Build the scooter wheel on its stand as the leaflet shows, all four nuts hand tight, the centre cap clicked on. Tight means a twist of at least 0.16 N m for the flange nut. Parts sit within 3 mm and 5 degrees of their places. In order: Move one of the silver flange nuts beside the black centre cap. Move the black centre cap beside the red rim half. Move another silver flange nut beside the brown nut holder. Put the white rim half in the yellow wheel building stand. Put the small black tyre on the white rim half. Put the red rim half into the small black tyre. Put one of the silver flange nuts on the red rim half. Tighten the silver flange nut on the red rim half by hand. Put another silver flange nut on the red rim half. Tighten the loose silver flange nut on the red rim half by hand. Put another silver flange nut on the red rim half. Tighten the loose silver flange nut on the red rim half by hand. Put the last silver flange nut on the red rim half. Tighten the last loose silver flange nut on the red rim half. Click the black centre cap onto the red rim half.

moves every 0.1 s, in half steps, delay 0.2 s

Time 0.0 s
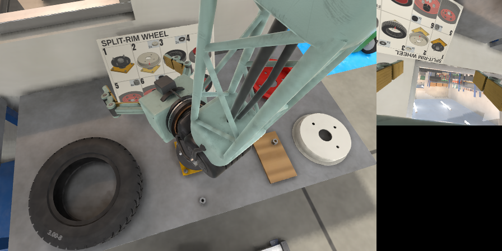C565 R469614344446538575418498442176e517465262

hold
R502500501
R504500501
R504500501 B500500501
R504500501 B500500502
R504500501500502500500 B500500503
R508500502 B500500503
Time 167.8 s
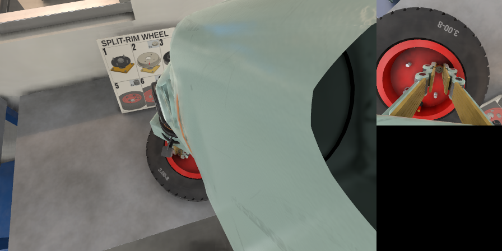C565 R497670307500600500414500551018e520495235

R501500498500582500500
R501500498500582500500
R501500498500580500500
R501500498500582500500
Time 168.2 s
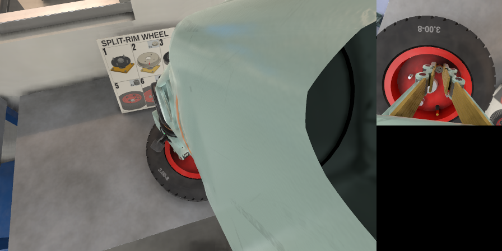C565 R497670307500600500448500585018e520495235

R500500500499582502500
R500500500499582502500
R500500500500582500500
R500500500499580498500
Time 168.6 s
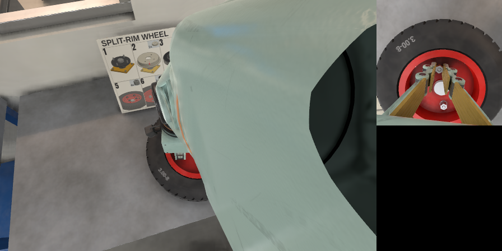C565 R497670307500600500507500600018e520495235

R500500500500580500500
R500500500499580502500
R500500500501580502500
R500500500500580500500
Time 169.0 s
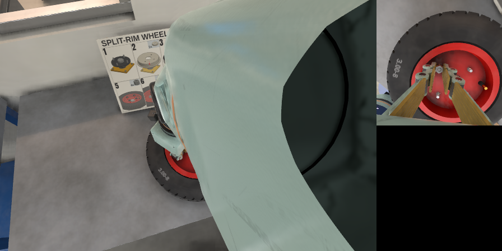C565 R497670307500600500564500577018e520495235

R500500500500580500500
R500500500498580499500
R500500500500580500500
R500500500500580500500
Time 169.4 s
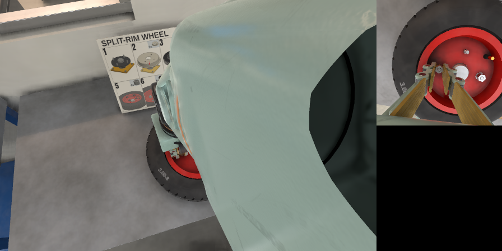C565 R497670307500600500597500525018e520495235

R502500501500580500500
R502500501500580500500
R502500501500580500500
R500500500500580500500
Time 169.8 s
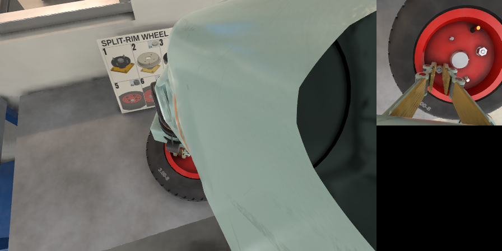C565 R497670307500600500594500465018e520495235

R502500501500580500500
R502500501500580500500
R502500501500580500500
R502500499500582500500
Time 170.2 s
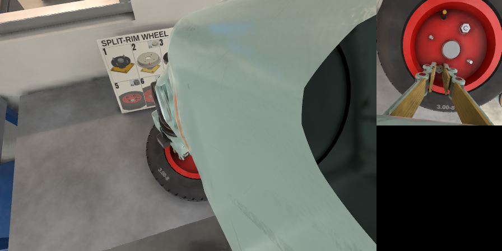C565 R497670307500600500556500417018e520495235

R502500499500582500500
R502500499500580500500
R502500499500580500500
R502500499500580500500
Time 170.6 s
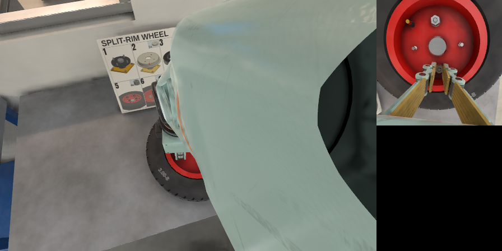C565 R497670307500600500497500400018e520495235

R502500499500580500500
R502500499500580500500
R502500499500580500500
R502500499498570499515
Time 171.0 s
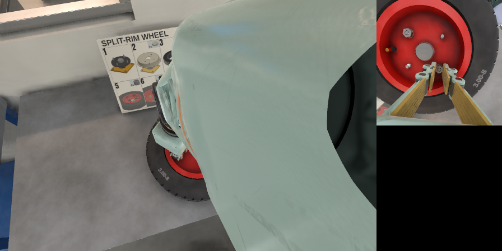C565 R497670307500600500439500420018e520495235

R501500498498538499508
hold
R500500500501500498500
R500500500501490498500
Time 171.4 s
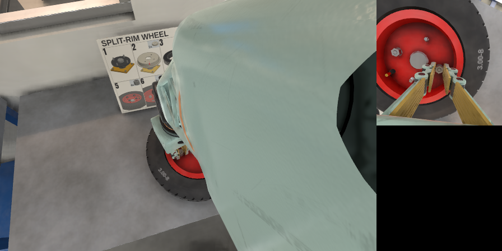C565 R497670307500600500413500451026e520495235

R500500500500460500500
R502500501500432500500
R500500500500420500500
R500500500500418500500
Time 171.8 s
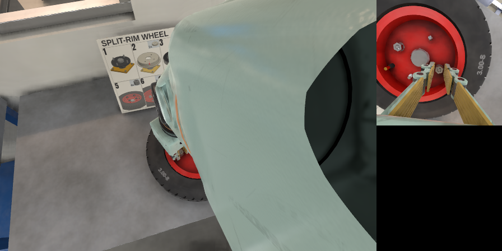C565 R497670307500600500424500435027e520495235

R500500500500420500500
R500500500500422500500
R500500500500422500500
R500500500500422500500
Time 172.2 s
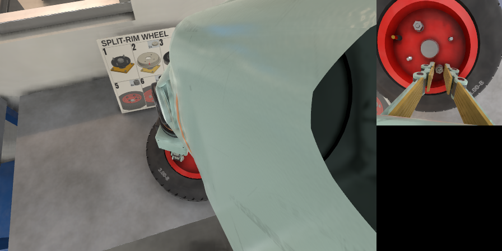C565 R497671307500600500477500403027e520495235

R500500500500422500500
R500500500500422500500
R500500500500422500500
R500500500498420499500
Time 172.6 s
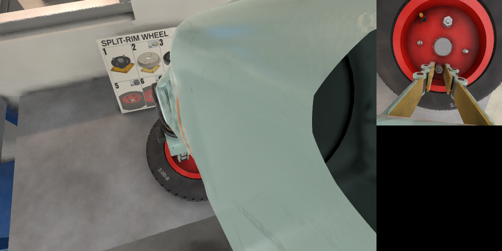C565 R497670307500600500536500407027e520495235

R500500500500422500500
R500500500500422500500
R500498500500420500500
R499500502500422500500
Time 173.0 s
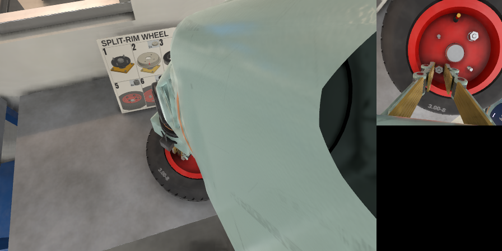C565 R497671307500600500583500444027e520495235

R500500500500422500500
R501500498500422500500
R500500500500420500500
R500500500500420500500
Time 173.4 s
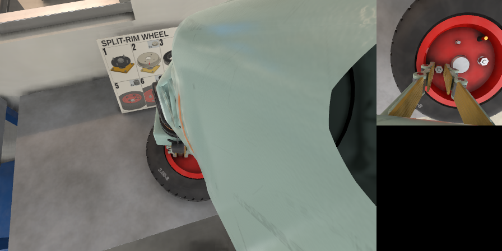C565 R497670307500600500600500502027e520495235

R500500500500422500500
R500500500500422500500
R500500500500422500500
R500500500500422500500
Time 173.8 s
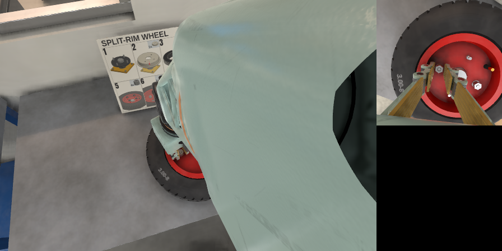C565 R497670307500600500581500559027e520495235

R500500500500422500500
R500502500500422500500
R500500500500422500500
R500500500500444500500
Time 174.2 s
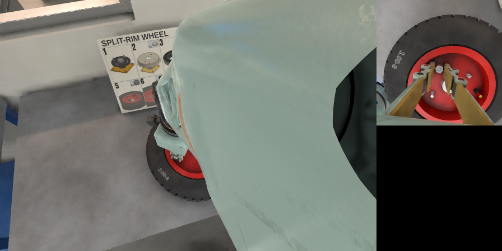C565 R497670307500600500533500594027e520495235

hold
hold
R500500500500500500483
hold
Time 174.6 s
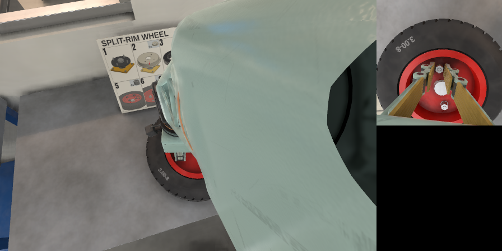C565 R497671307500600500501500600027e520495235

hold
hold
R500500500500502500500
R500500500500526500500
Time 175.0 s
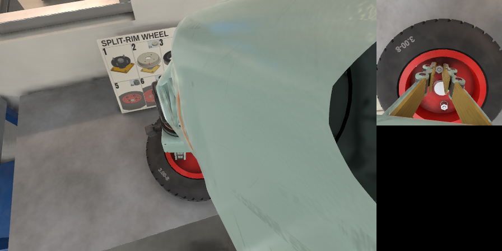C565 R497671307500600500501500600018e520495235

R500500500500558500500
R500500500500576500500
R500500500500578500500
R500500500500578500500
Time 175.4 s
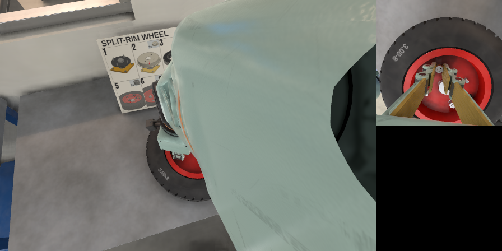C565 R497671307500600500530500596018e520495235

R500500500500580500500
R500500500500580500500
R500500500500578500500
R500500500500580500500
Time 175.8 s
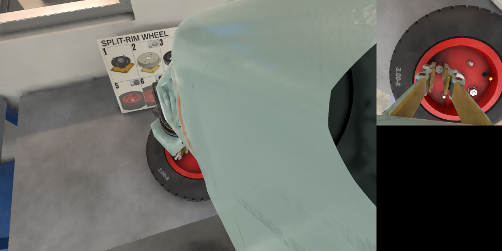C565 R497671307500600500579500561018e520495235

R500500500500580500500
R500500500500578500500
R500500500500578500500
R502500501500580500500
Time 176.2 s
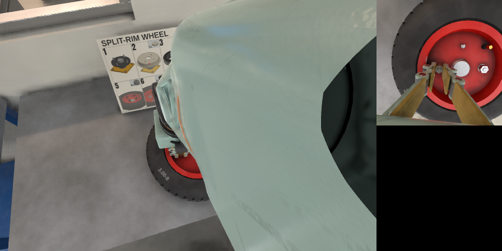C565 R497671307500600500600500505018e520495235

R502500501500580500500
R502500501500580500500
R502500501500580500500
R502500501500580500500
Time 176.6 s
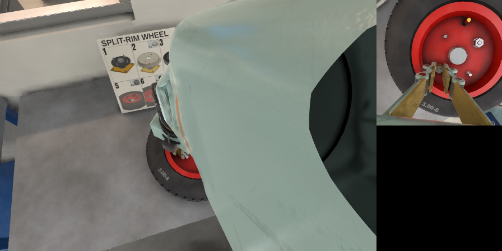C565 R497671307500600500585500447018e520495235

R502500501500578500500
R502500501500578500500
R502500501500580500500
R502500501500580500500
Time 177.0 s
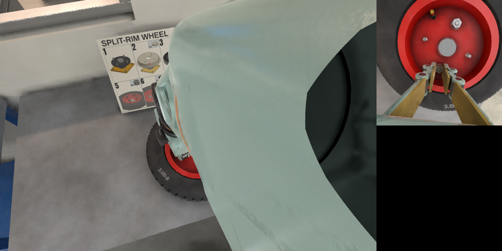C565 R497671307500600500539500408018e520495235

R502500499500580500500
R502500499500578500500
R502500499500580500500
R502500499500580500500
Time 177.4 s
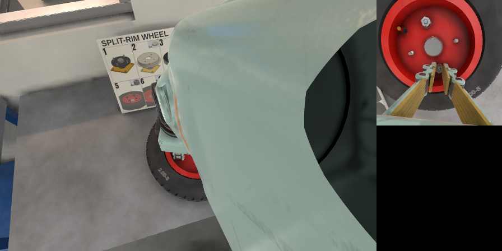C565 R497671307500600500478500402018e520495235

R502500499500580500500
R502500499498580499500
R500500500498556499500
R499500502500524500500
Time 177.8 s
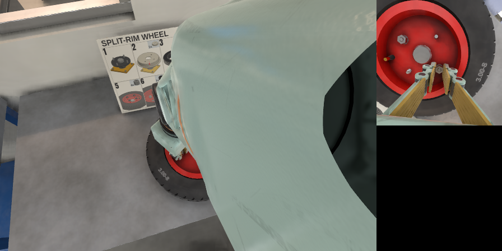C565 R497671307500600500427500432020e520495235

hold
hold
R500500500500500500514
R500500500500500500507
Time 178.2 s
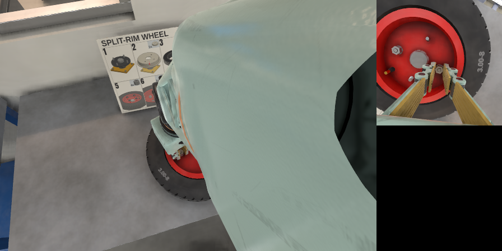C565 R497671307500600500415500447021e520495235

hold
hold
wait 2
R500472500500494500500
R504446501500484500508
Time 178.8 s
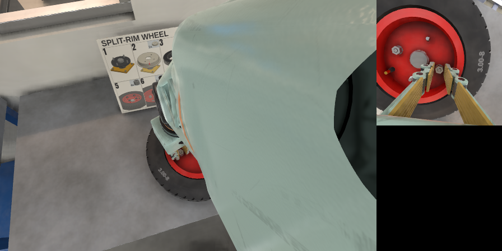C565 R497671307500600500415500447028e520495235

R524436503500466500500
R547448509500448500500
R573460513500444500500
R591472517500444500500
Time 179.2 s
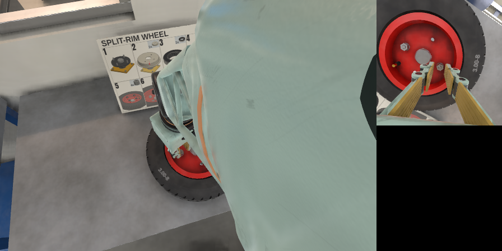C565 R499661307500600500424500436035e523491229

R593486516499444498500
R587492514499444498500
R584496513501444496500
R585500514501442496500
